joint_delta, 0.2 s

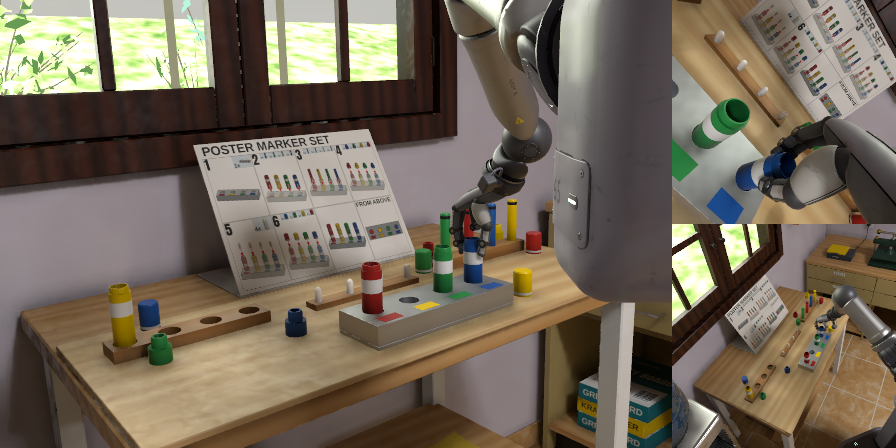R joints 147 53 -82 99 106 -45 -125, 126 -625 100, -2 0 -100, 68 -74 -1, 22, tips 13 21 104, 19 55 105, 5 55 105, -8 36 47. Torso joints 831. Base. Camera 218 406 365, 12 -97 -21, -99 -11 -4

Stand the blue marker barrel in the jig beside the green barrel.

R500501500499500500500486t500504499i500499499m500498500r500500500 B500500500
